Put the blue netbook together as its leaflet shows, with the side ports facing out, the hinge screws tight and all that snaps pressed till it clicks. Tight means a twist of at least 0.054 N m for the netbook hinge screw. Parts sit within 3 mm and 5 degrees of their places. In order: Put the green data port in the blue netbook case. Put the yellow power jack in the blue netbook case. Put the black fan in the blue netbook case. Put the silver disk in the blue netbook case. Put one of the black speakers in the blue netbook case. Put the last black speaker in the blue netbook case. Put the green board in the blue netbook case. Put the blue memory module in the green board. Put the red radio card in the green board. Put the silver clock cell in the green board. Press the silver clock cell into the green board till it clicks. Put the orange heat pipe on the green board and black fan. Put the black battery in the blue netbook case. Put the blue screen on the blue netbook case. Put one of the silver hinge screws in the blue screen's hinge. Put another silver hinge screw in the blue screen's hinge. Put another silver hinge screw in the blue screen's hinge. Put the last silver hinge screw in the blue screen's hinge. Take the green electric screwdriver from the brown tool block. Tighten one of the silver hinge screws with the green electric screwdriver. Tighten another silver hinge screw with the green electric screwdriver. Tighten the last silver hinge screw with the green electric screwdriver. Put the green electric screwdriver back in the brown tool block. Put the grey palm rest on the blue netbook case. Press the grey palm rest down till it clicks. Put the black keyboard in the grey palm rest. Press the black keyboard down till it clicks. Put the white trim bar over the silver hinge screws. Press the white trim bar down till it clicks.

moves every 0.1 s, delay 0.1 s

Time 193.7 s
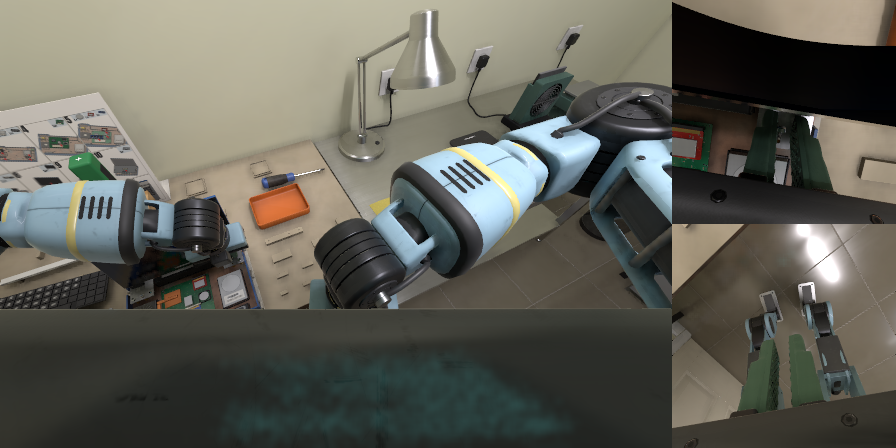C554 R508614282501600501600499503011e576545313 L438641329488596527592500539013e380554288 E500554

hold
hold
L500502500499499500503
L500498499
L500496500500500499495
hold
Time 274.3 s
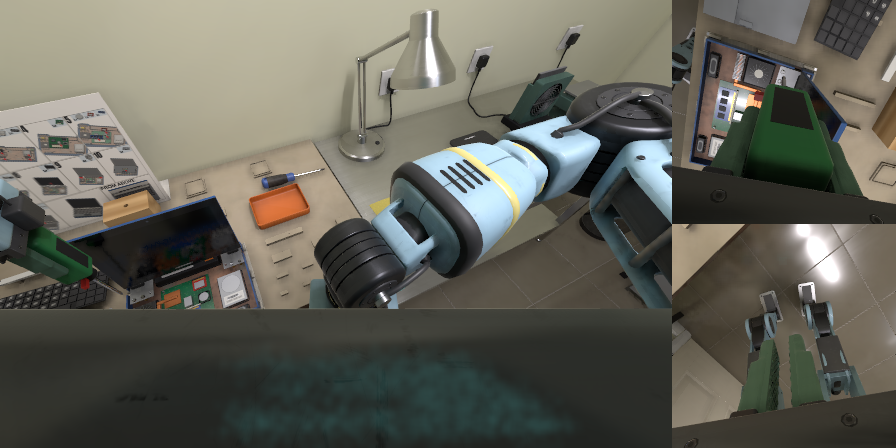C554 R508614282501600501600499503011e576545313 L389594302500600501449499586042e355544231 E500554

L452484501499501500500e501507490
L447495507499502500500e501504496
L450497516e500497506
L464500531500502501500
L479500546
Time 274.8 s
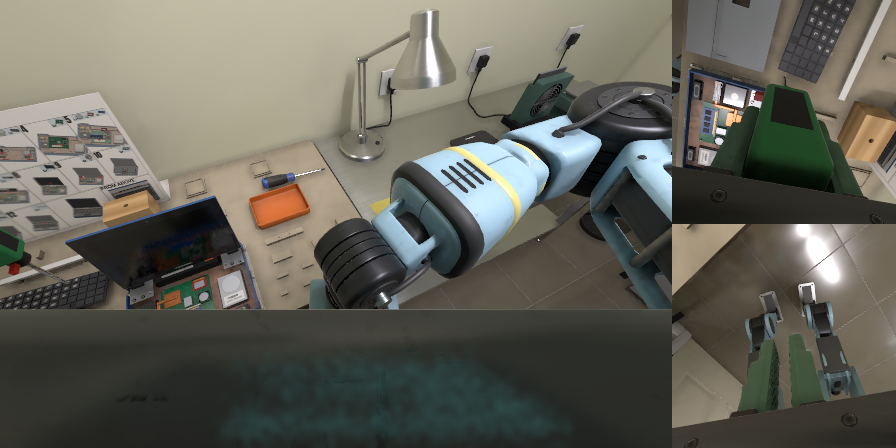C554 R508614282501600501600499503011e577545313 L366585305501600500452500588042e356545229 E500554

L494499555501502501500
L504500557e511474553
L508500558501501501500
L509498557501501501500
L510500557500502501500
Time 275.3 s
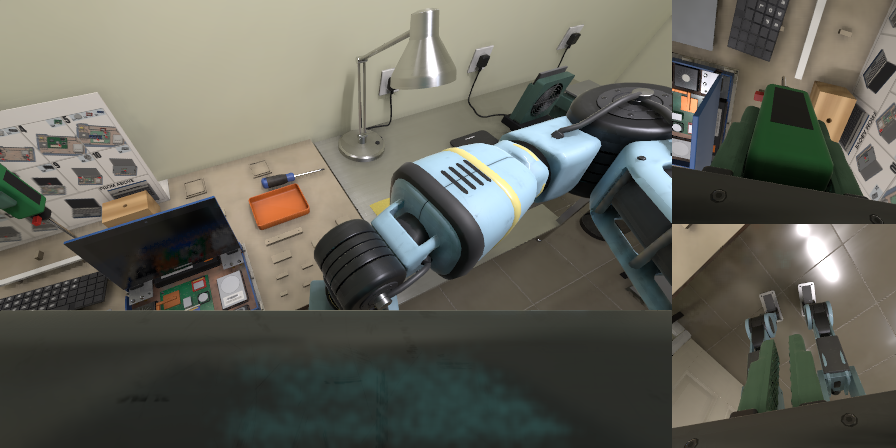C554 R508614281501600501600499503011e576545313 L361585331500600500454500589042e360533253 E500554

L510502556
L509508549501501501500
L507513540501501500500
L504517523
L502518508
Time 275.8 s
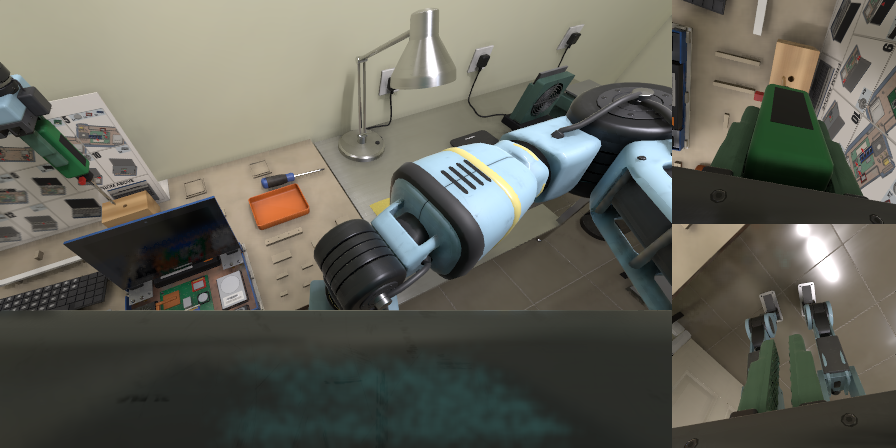C554 R508614281501600501600499503011e576545313 L365588357500600500456500590042e374531280 E500554

L500515501
L500511500
hold
L501502500
hold
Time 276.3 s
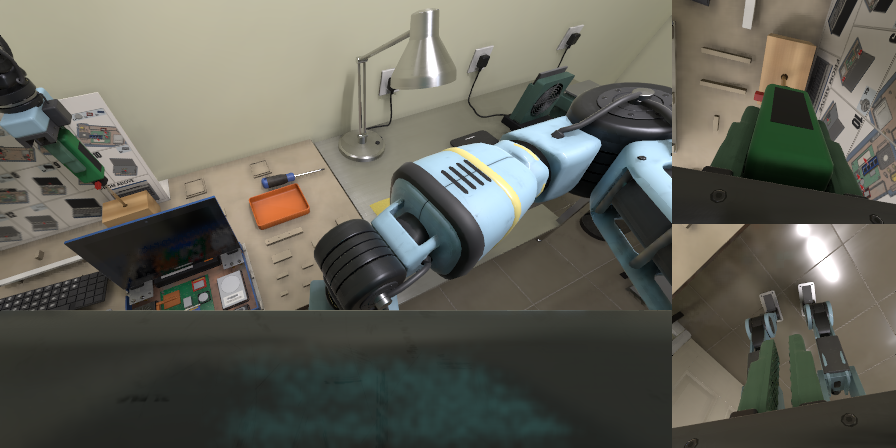C554 R508614281501600501600499503011e576545313 L366595360500600501456499590042e376534283 E500554

hold
L500509500
L500519500
L501525500
L501524500
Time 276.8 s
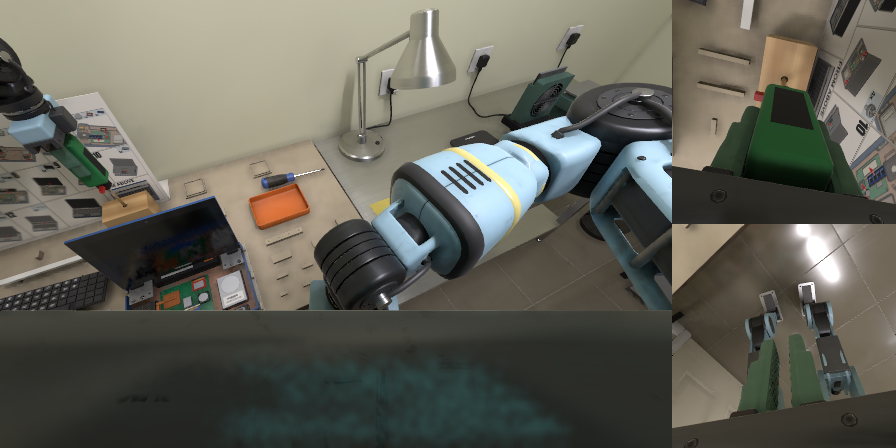C554 R508614281501600501600499503011e576545313 L366600360500600501456499590042e376536283 E500554

L501520500
L501514500
L501507500
hold
hold
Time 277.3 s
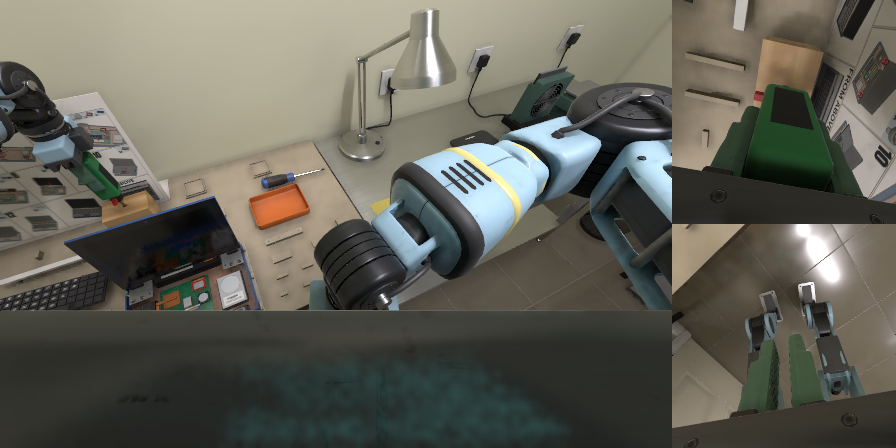C554 R508614281501600501600499503011e576545313 L366609360500600501456499590042e376540284 E500554

L501500500500500500514
hold
hold
hold
L499496499
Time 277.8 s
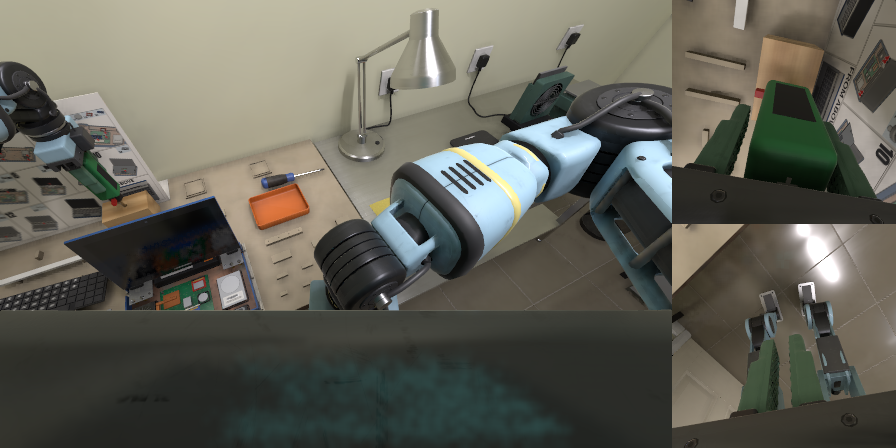C554 R508614281501600501600499503011e576545313 L366609360499600501456499590056e376540284 E500554

L500488500e500491499
L500475500
L500463500
L495463497
L486472493
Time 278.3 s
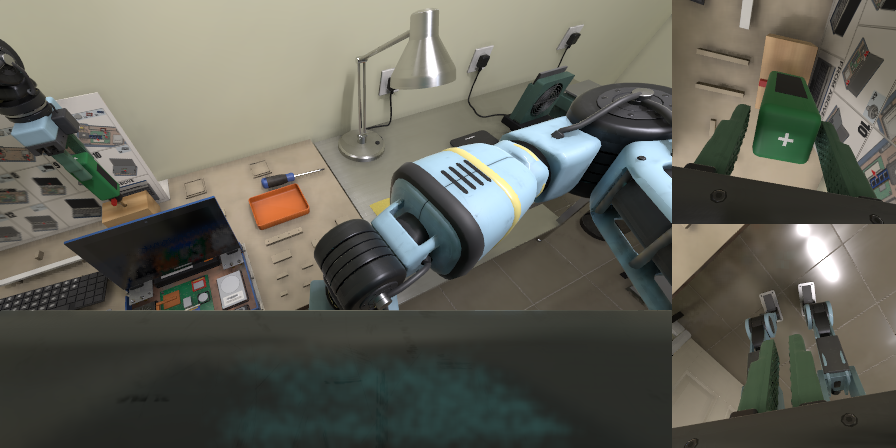C554 R508614281501600501600499503011e576545313 L366597360500600501456499590056e376535283 E500554

L473488487
L462504482
L456515479
L454518478
L457519474
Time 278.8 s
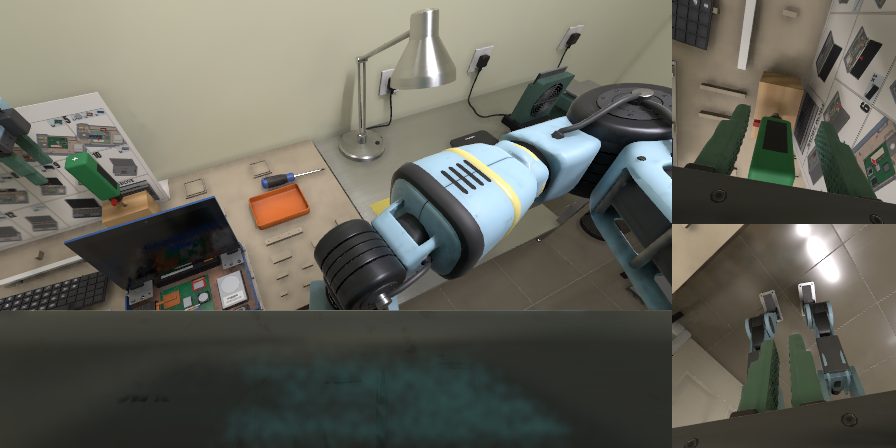C554 R508614281501600501600499503011e576545313 L348596351500600501456499590056e372535278 E500554

L463520469500501500500
L473520462
L486521455500500500500
L501520452
L511518452
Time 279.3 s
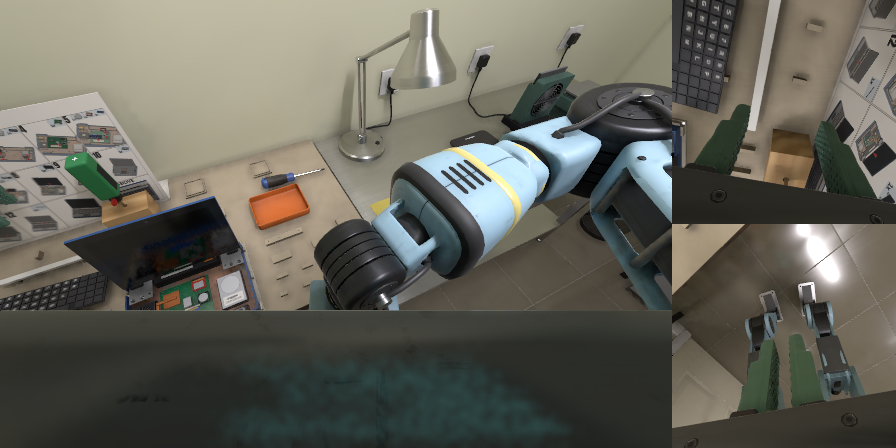C554 R508614281501600501600499503011e576545313 L334607331500600500457500590056e363539263 E500554

L516517452
L518517453
L518517452
L518517452
L518518452e500512451
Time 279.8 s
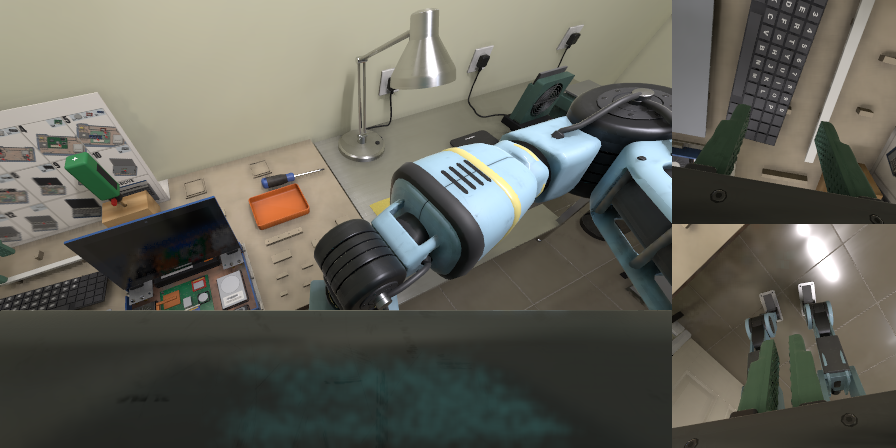C554 R508614281501600501600499503011e576545313 L343617306500600501457499590056e356544233 E500554

L518517452e504513452
L518517452e507512454
L517517452e510509454
L517519452e512507457
L517518452e515505456
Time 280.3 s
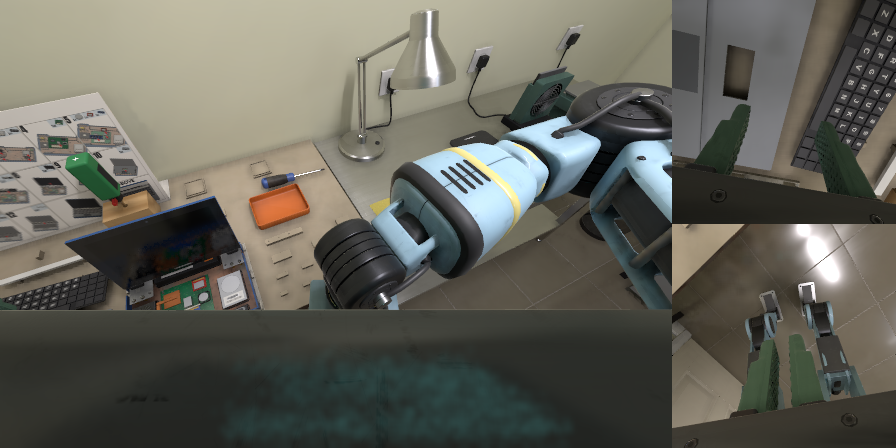C554 R508614281501600501600499503011e576545313 L352626280500600501457499590056e359550208 E500554

L517517455e516502460
L515520458e516501465
L512518468e513501475
L507516480e507501487
L503511491e502500497
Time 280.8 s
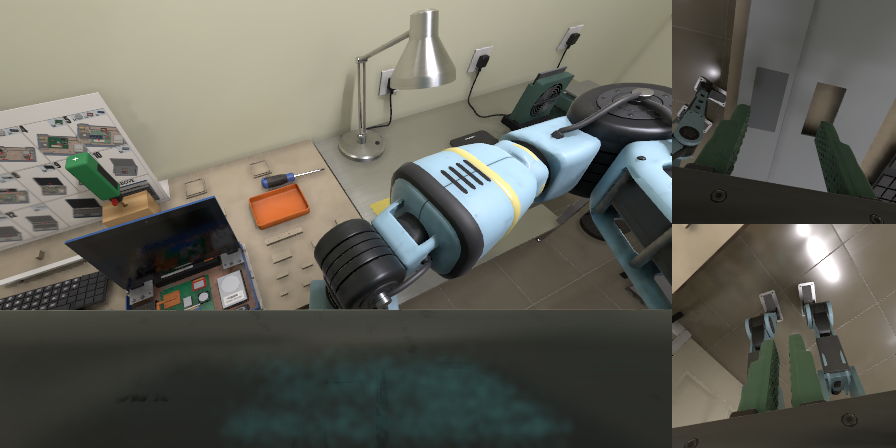C554 R508614281501600501600499503011e576545313 L360636259500600501457499590056e367552188 E500554

L501505498
hold
hold
hold
L499505500500500500527
L499509500
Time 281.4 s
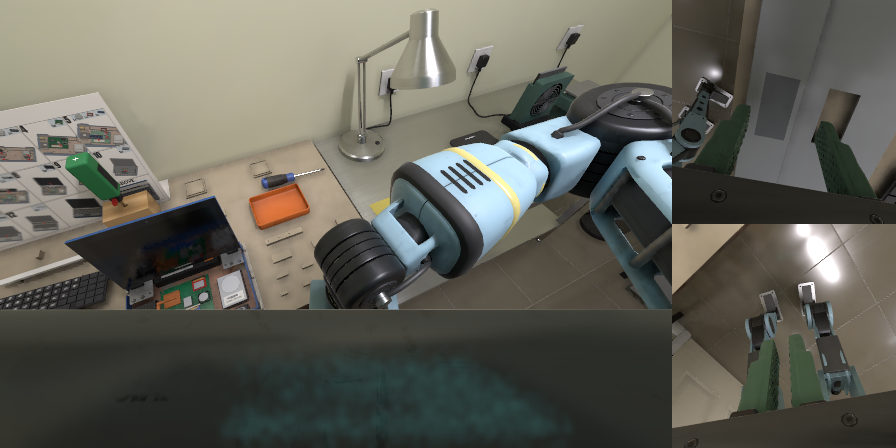C554 R508614282501600501600499503011e576545313 L361638258500600501457500590056e367552187 E500554

L500512500
L501513500e498504505
L500512500499500500500e498505505
L500510500
L500506500
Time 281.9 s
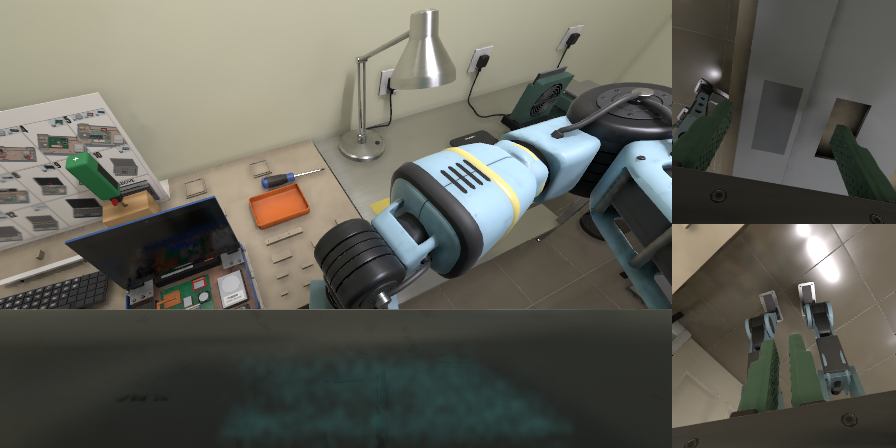C554 R508614282501600501600499503011e576545313 L361644258500600500457500590083e366553190 E500554

hold
hold
L500500500500500499460
L500500500500500499460
L500500500500500500460
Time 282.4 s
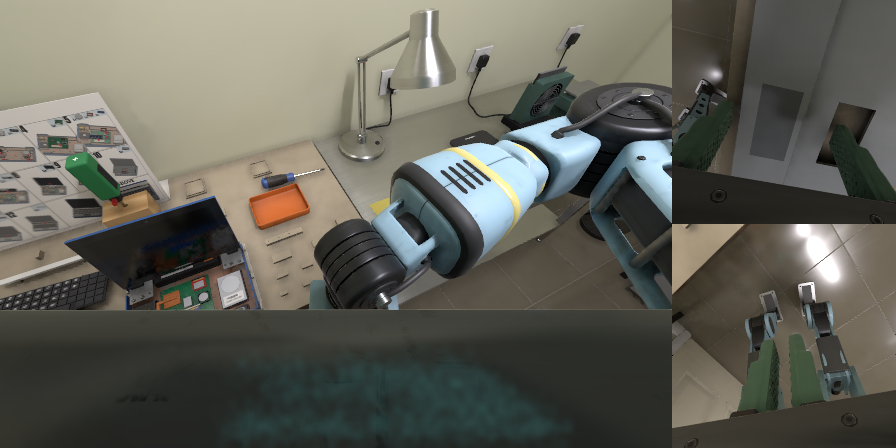C554 R508614281501600501600499503011e576545313 L361645258501600500457501590075e366553190 E500554

L500500500500500501460
L501499500500500500490
L502492501500500500490
L506485504500500500490
L519482510e499498500
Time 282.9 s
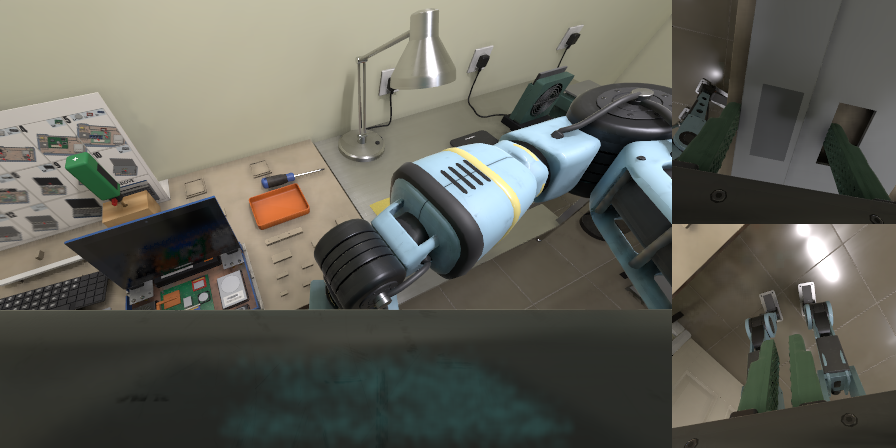C554 R508614281501600501600499503011e576545313 L361643258501600500457501590070e366553190 E500554

L532482517e496501508
L542487523
L547494525500500500500e484492537
L549498526e480482551
L551500525500500500500e482483562
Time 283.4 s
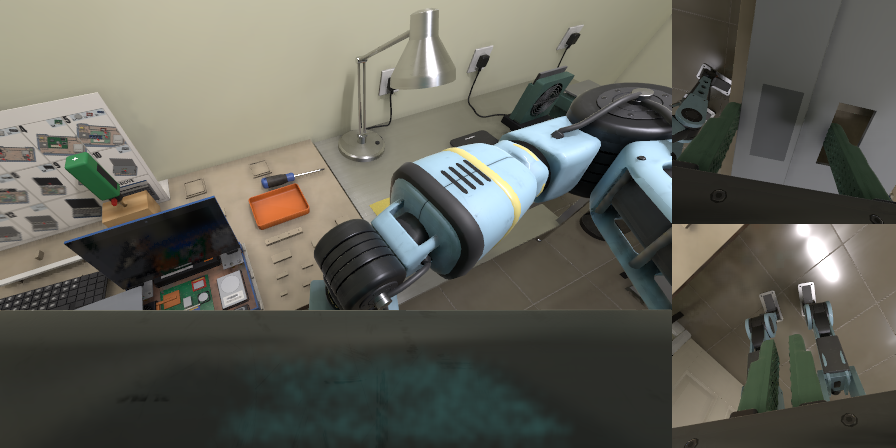C554 R508614281501600501600499503011e576545313 L381637269500600499457501590070e362551199 E500554

L552500525e488489568
L552500525
L552500526
L551501526
L548501524
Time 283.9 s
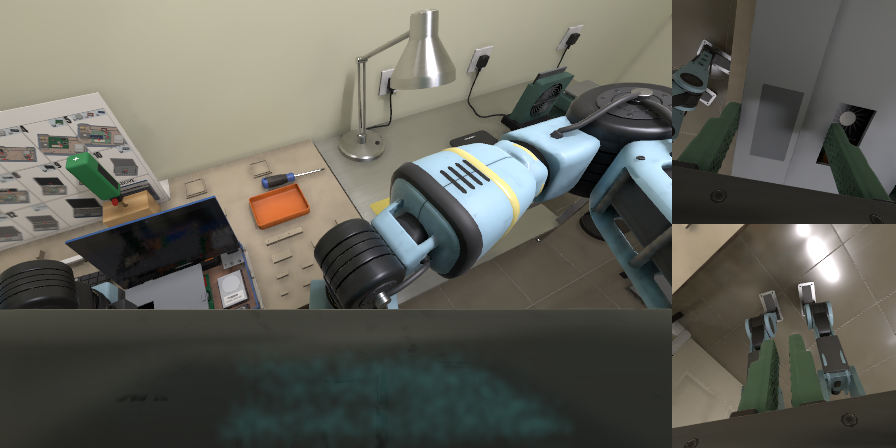C554 R508614282501600501600499503011e576545313 L409637283500600499457501590070e356547235 E500554

L544502522
L533503517
L521503511
L510501506
hold
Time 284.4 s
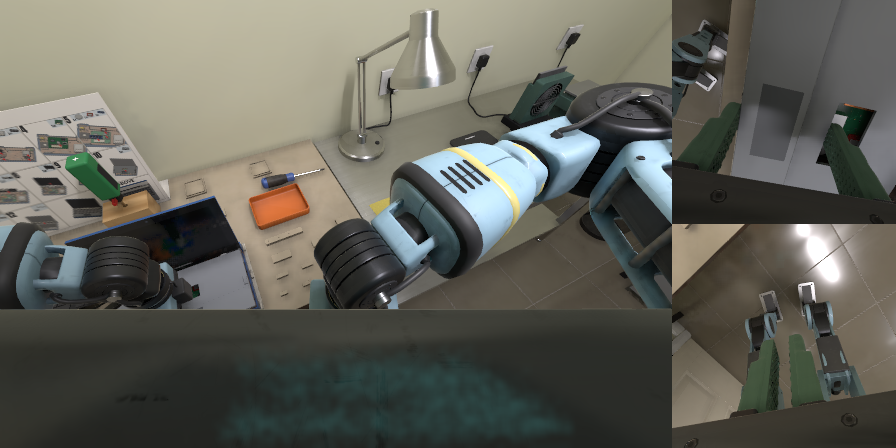C554 R508614282501600501600499503011e576545313 L427639291501600499457501590070e362550262 E500554

hold
hold
L499503499500501501500
L499505499500501502500e503499507
L499506500
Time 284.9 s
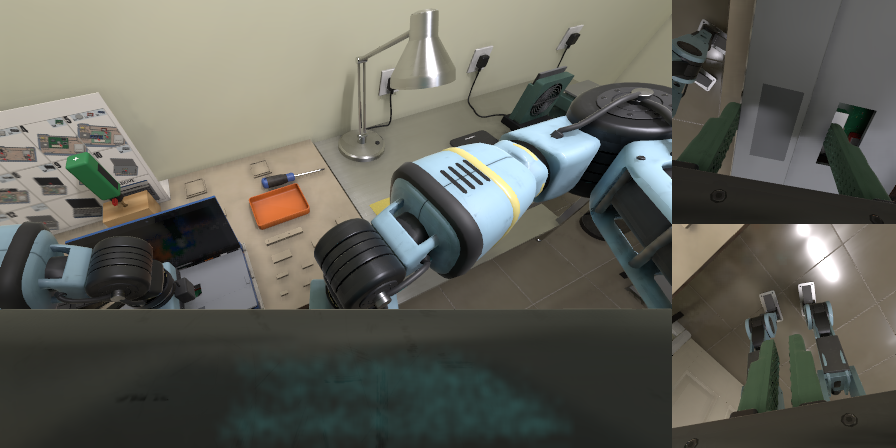C554 R508614282501600501600499503011e576545313 L427640291500600499457501590070e363551263 E500554

L500504501500500501500
L501502501
L502501501
L501502500501500499500
L500503500501500498500
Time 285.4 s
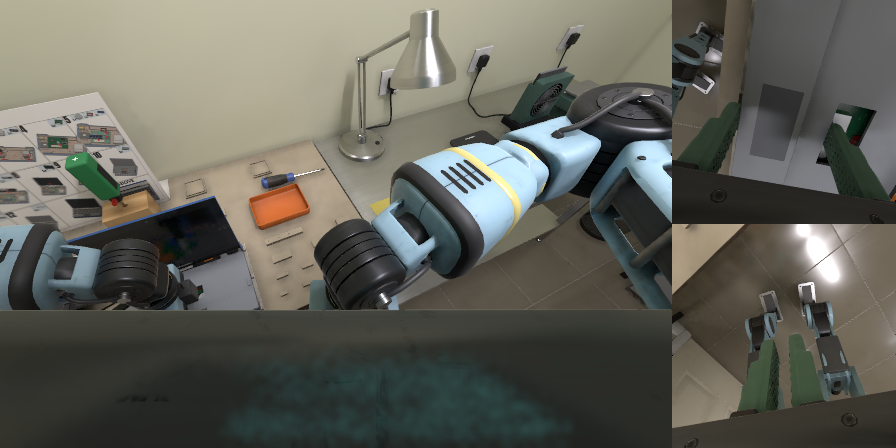C554 R508614281501600501600499503011e576545313 L427641292499600499457501590070e364550266 E500554

hold
hold
hold
L500500500501500500514
L500500500501500500509
L500500500500500500500
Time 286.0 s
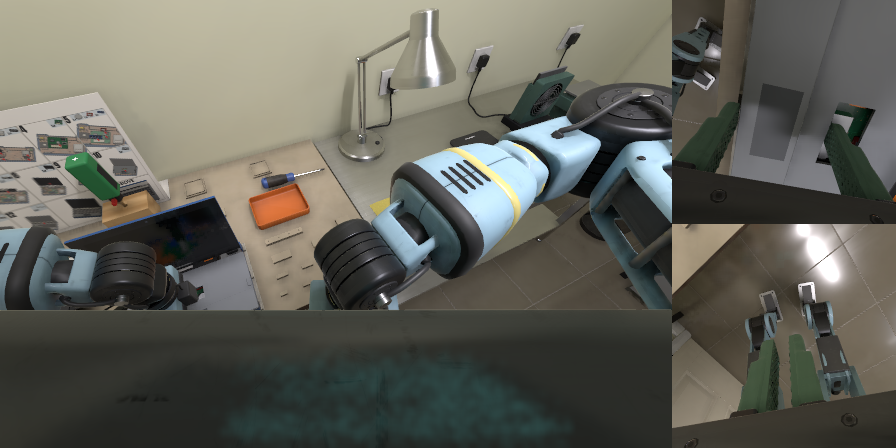C554 R508614281501600501600499503011e576545313 L427642291501600500457500590080e364551264 E500554

hold
hold
hold
L500497499
L501491498
L504489491
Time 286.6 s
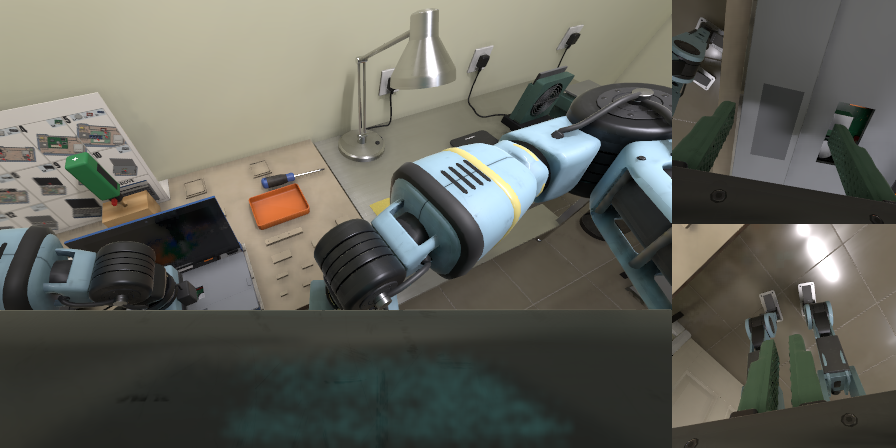C554 R508614281501600501600499503011e576545313 L427641291501600500457501590079e364551264 E500554

L509494481
L510500477
L508504483
L504507492
L501509498
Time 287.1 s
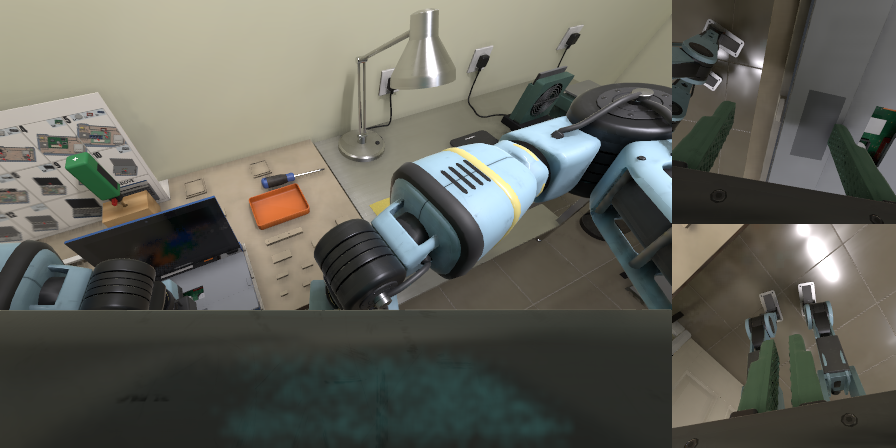C554 R508614281501600501600499503011e576545313 L431639283501600500457500590079e363552263 E500554

L500507500
hold
hold
hold
hold
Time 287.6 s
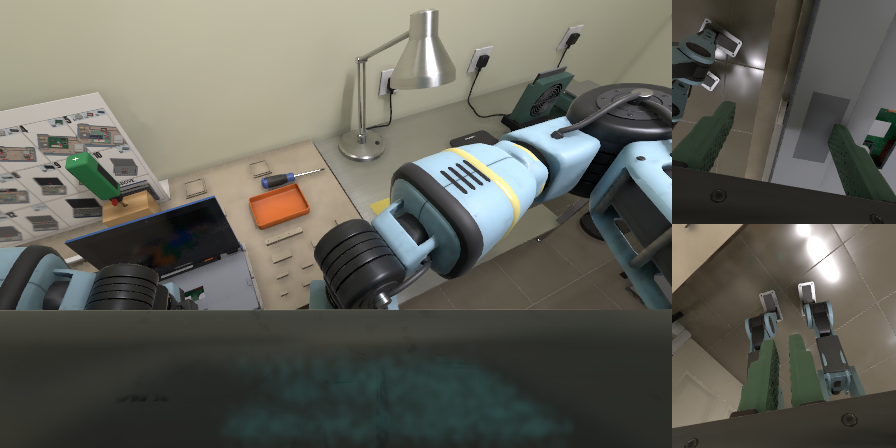C554 R508614281501600501600499503011e576546313 L431640283500600501457499590079e363553263 E500554

L500496500498500499517
L497487500
L481483502499501499500
L463486502
L451493503500501500500
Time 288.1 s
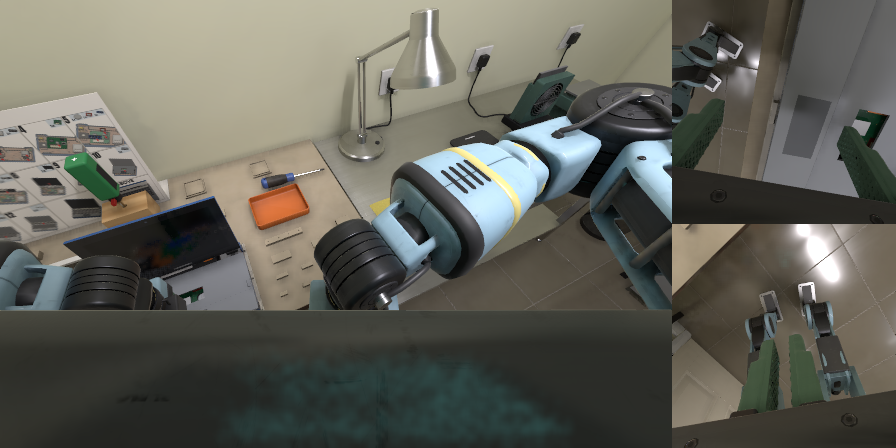C554 R508614281501600501600499503011e576545313 L425635283501600500458500591096e361550257 E500554

L446498504500502500500
L444500504
L444500504499501500500
L444501504499501501500
Re501500500 L444501505500502501500e501500471
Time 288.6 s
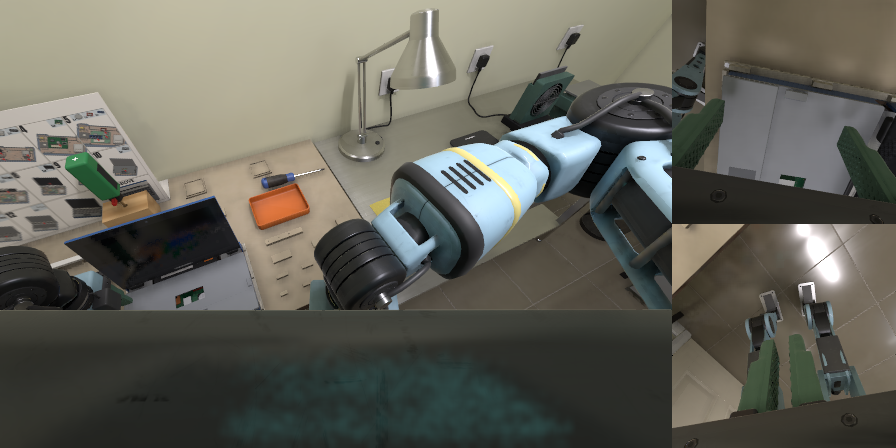C554 R508614281501600501600499503011e576545313 L396634286501600500460501592096e355546230 E500554

L445500505e501502476
L445500505500501500500
L444501506500501500500
L445501508500502501500
L446500514
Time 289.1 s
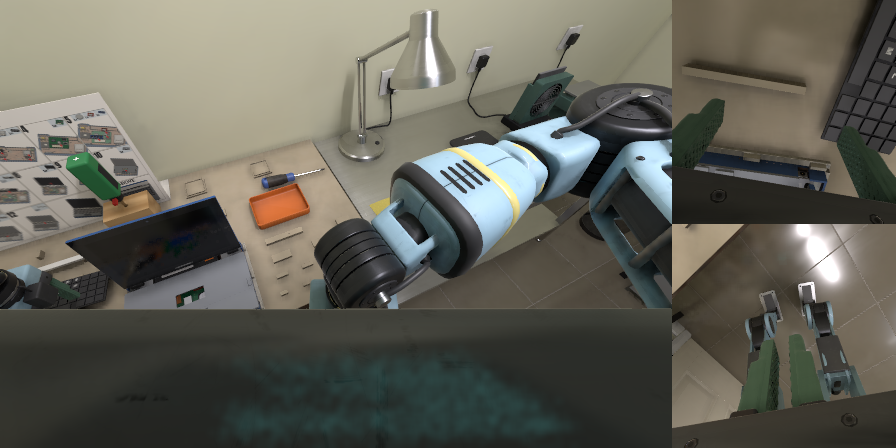C554 R508614282501600501600499503011e576546313 L366635289501600500462500593096e356546220 E500554

L449500520500501500500
L454501525500501500500
L462503527500502501500
L475507520
L486510511
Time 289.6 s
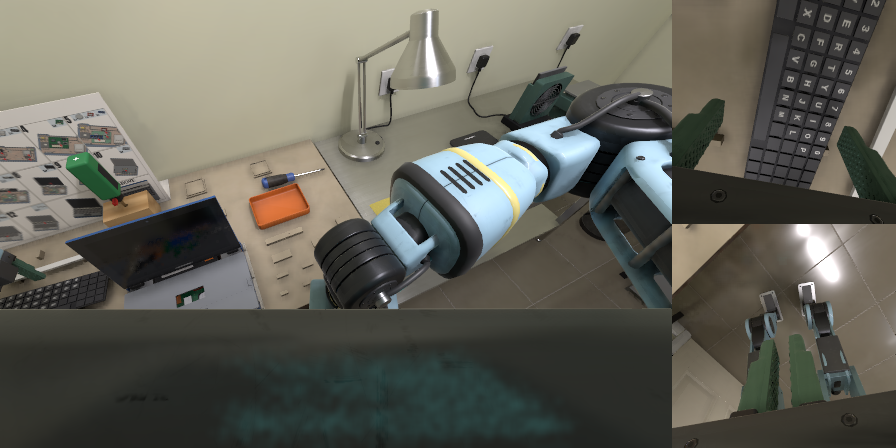C554 R508614282501600501600499503011e576546313 L342636300501600500465500594096e356546231 E500554

L494508503
L499503501
hold
hold
L500508500
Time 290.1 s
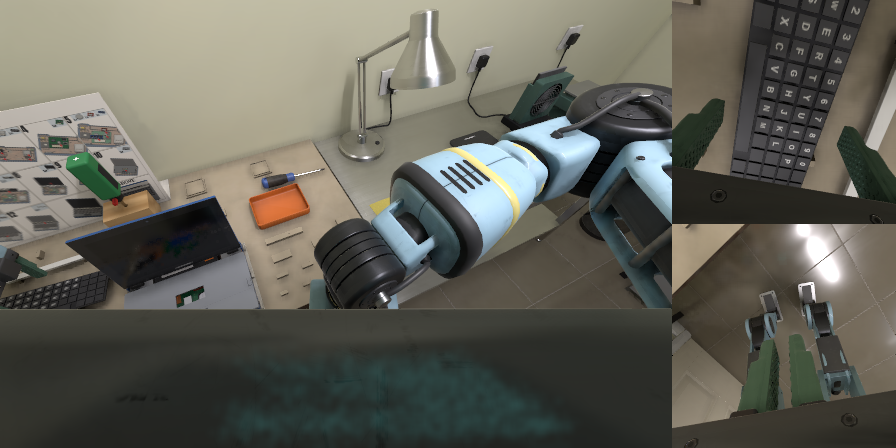C554 R508614282501600501600499503011e576545313 L340638302500600500465500594096e356546236 E500554

L501515500
L501516500501500499500
L500513500
L500508500500500500500
hold
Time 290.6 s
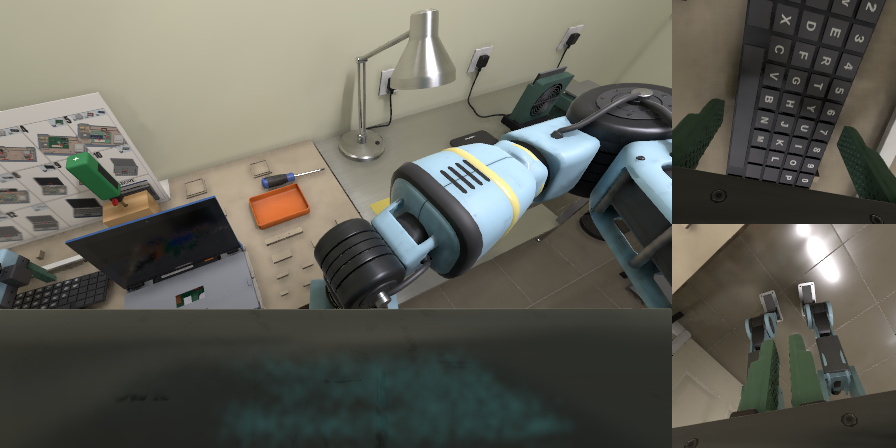C554 R508614282501600501600499503011e576546313 L340645302501600501465500594096e356547239 E500554

hold
hold
L500500500500500500460
L500500500500500500460
L500500500500500500460
L500500500500500500460
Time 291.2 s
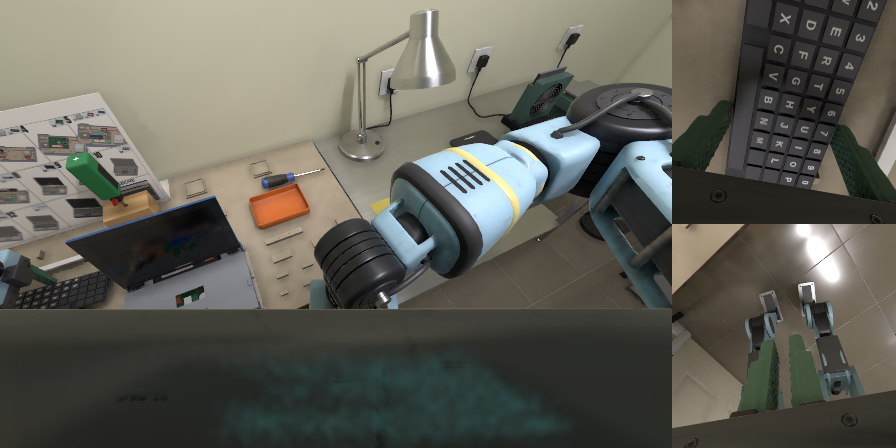C554 R508614282501600501600499503011e576546313 L340645302501600501465500594084e356547239 E500554

L500500500500500500490
L500500500500500500490
L500496500500500500490
L500489500
L503481497
L507475490500499500500
L515477480
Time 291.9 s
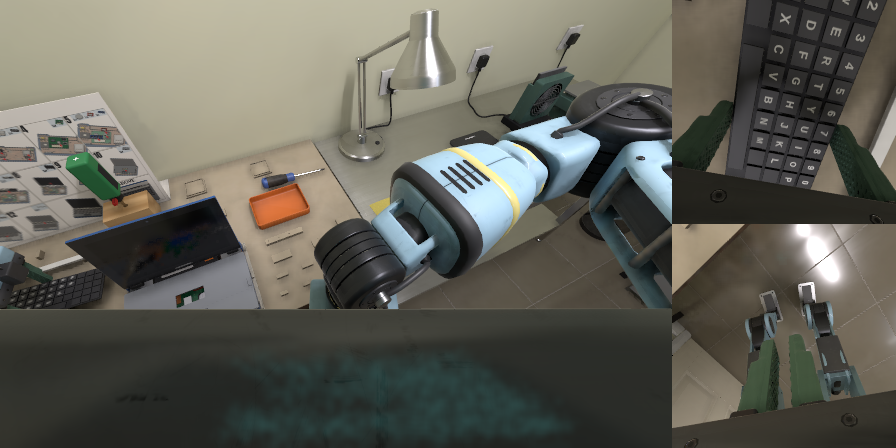C554 R508614282501600501600499503011e576546313 L341641302501600501465500594083e356547236 E500554

L524487468500499500500e500501457
L531496462500498500500e502504457
L536500463e505505459
L541499472500499499500
L546505480498499499500
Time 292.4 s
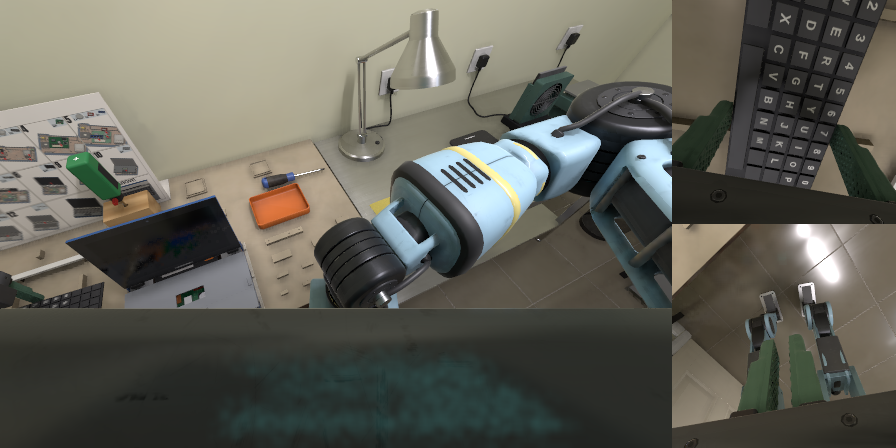C554 R508613282501600502600499503011e576545313 L354634287500600502462498593083e357547215 E500554

L549500498500498500500
L550502509
L549503517
L548502521500499499500
L547502522
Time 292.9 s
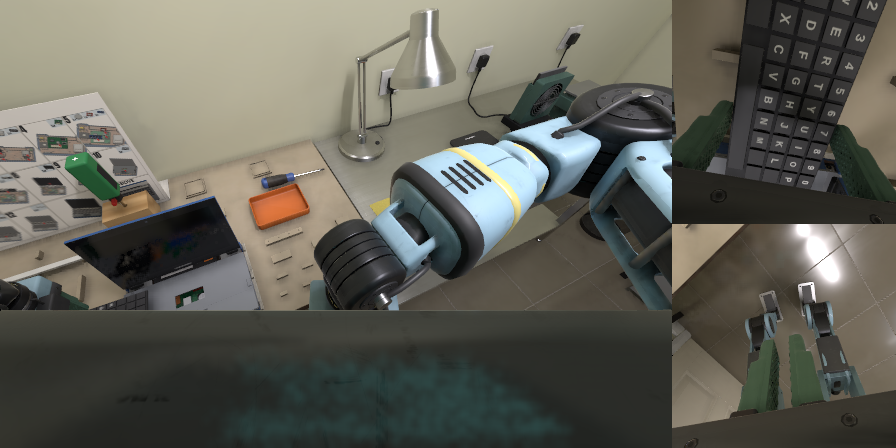C554 R508614281501600501600499503011e576545313 L380635285500600500461500592083e356546219 E500554

L547502523500499500500
L547502523500499500500
L548502523500498500500e508500554
L546502522e513499555
L541501520e515499549
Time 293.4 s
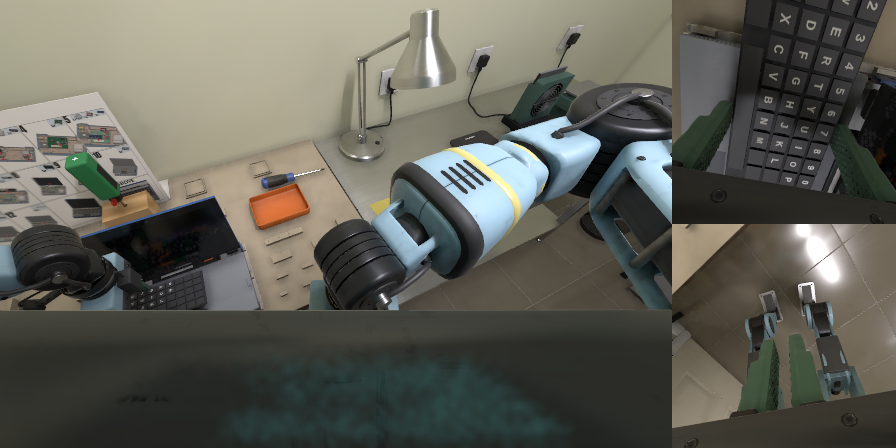C554 R508614281501600501600499503011e576545313 L405637297500600500458501591083e357547246 E500554

L534502515500499499500
L524500511
L513500507
L505500503
hold
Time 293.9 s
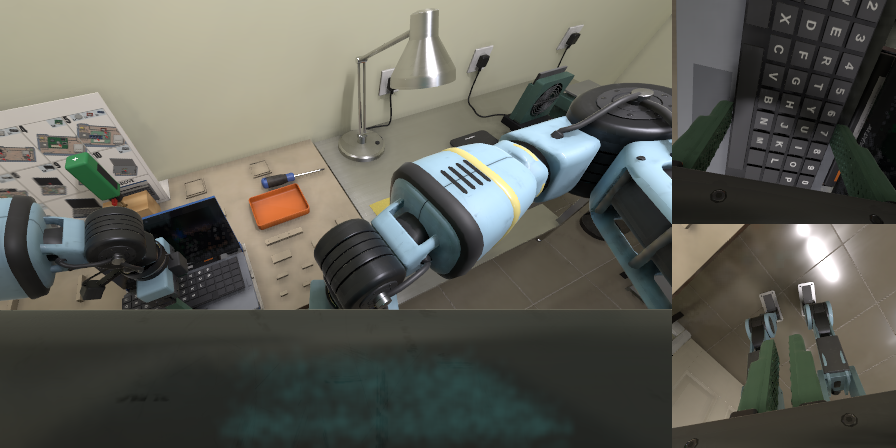C554 R508614281501600501600499503011e576545313 L421637304501600500457500590083e364547265 E500554

hold
hold
L499504500500500501500
L499508501499500502500
L500506502
L502502502
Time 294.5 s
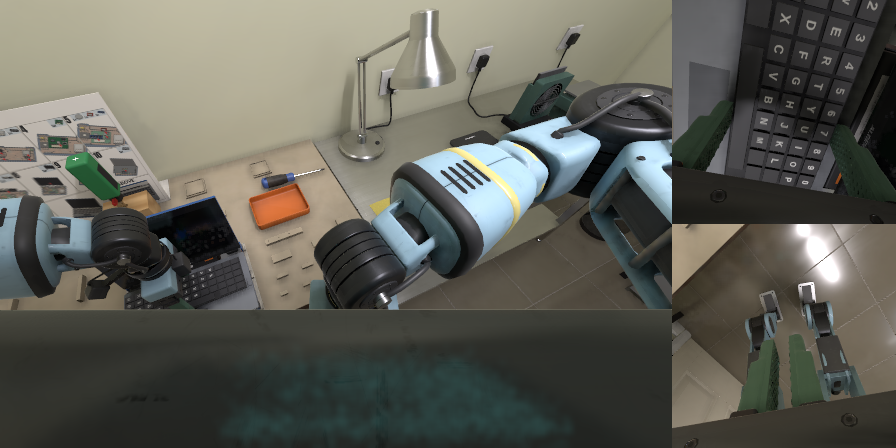C554 R508614282501600501600499503011e576546313 L421639305500600499457501590083e364548266 E500554

L501501501501500499500
L500502500501500498500
L500501498
L501500498
hold
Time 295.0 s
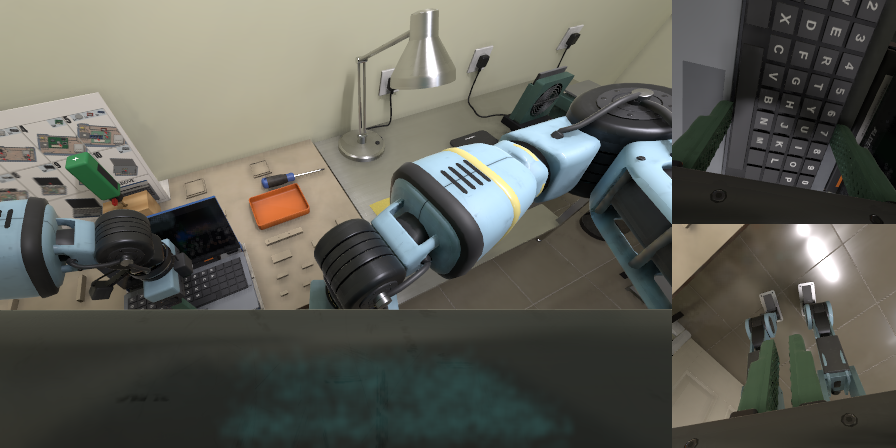C554 R508614282501600501600499503011e576546313 L421640305501600500457501590083e364549266 E500554

hold
hold
L500500499500500500514
L500500499500500500509
hold
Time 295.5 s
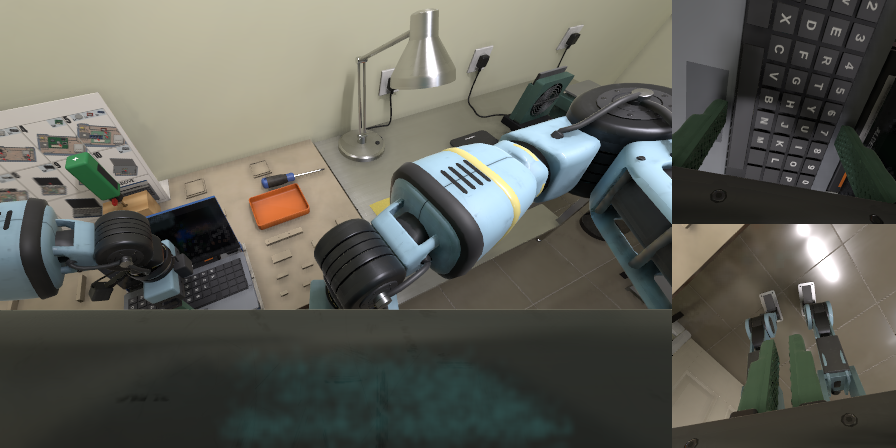C554 R508614282501600501600499503011e576546313 L421640304501600500457501590097e364549266 E500554

hold
L501498498
L503494494
L506493486
L511496475
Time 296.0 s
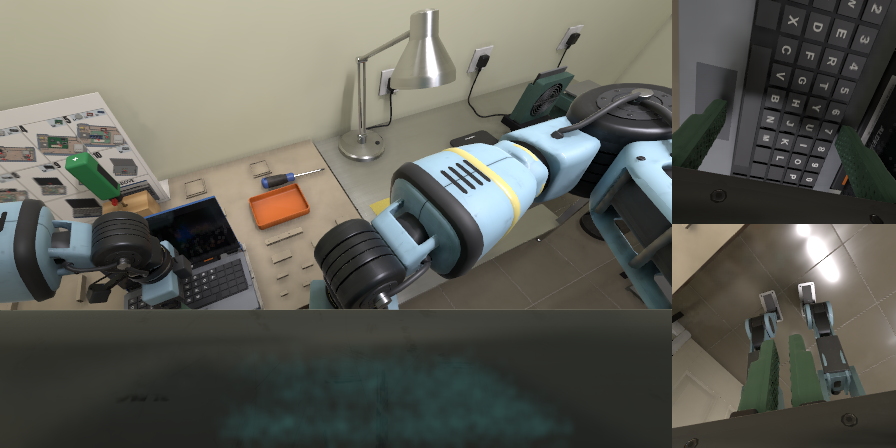C554 R508614281501600501600499503011e576546313 L422639302501600500457501590092e364548265 E500554

L512500474
L509503481
L504505490
L502508495e502500504
L500507499
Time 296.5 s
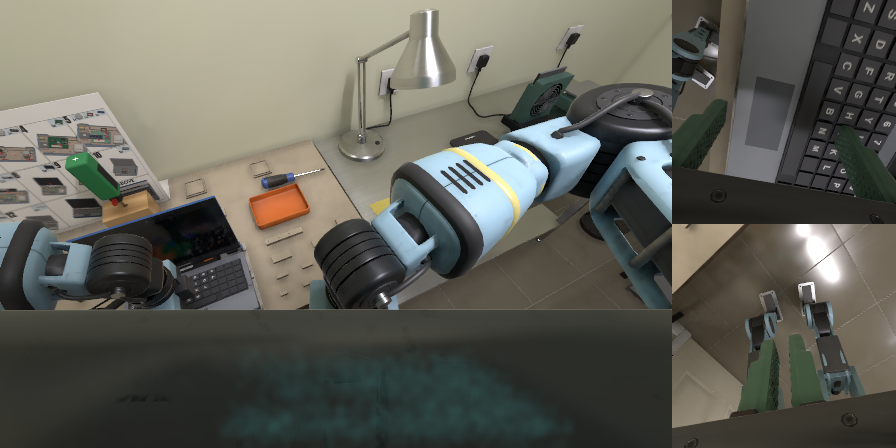C554 R508614282501600501600499503011e576546313 L427639293501600500457500590092e363550263 E500554

hold
hold
hold
hold
L500496499498501499460
L498488497498501499460
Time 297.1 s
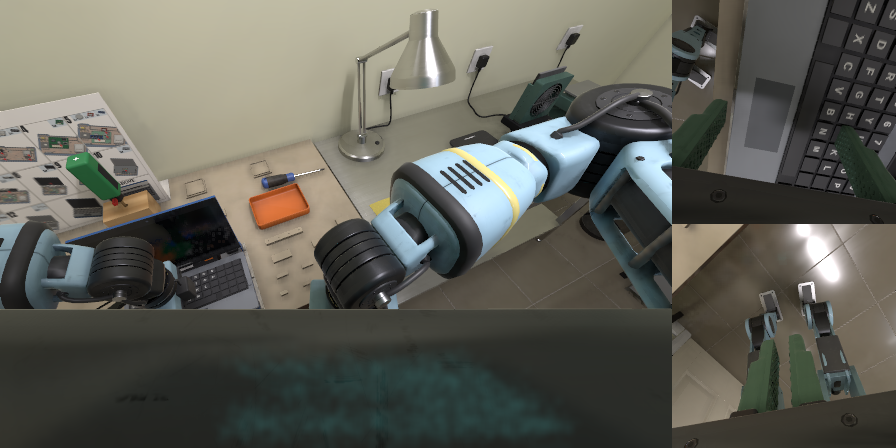C554 R508614282501600501600499503011e576546313 L426640293500600501457499590092e363550264 E500554

L485485491499500499460
L469488483499500500460
L458493477500500500472
L454497477500500500500
L451499482
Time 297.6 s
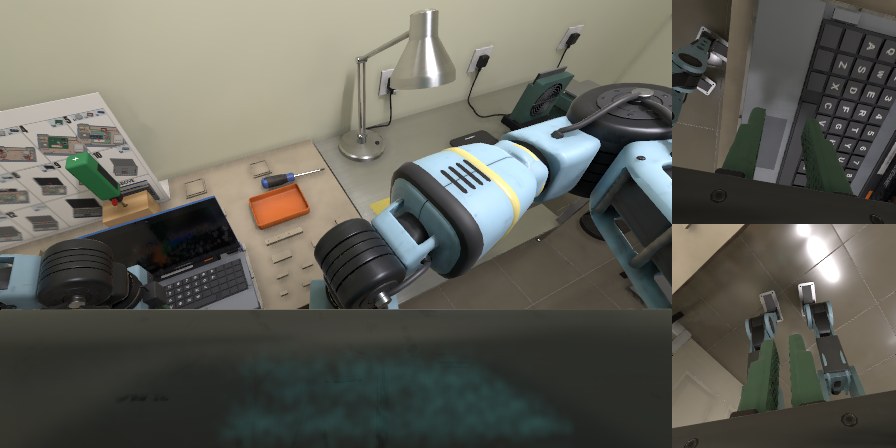C554 R508614282501600501600499503011e576546313 L415634287501600500457500590025e357547246 E500554

L449499490
L447499500e500500459
L448499507e502502474
L448499513e501500485
L450499516e501500498
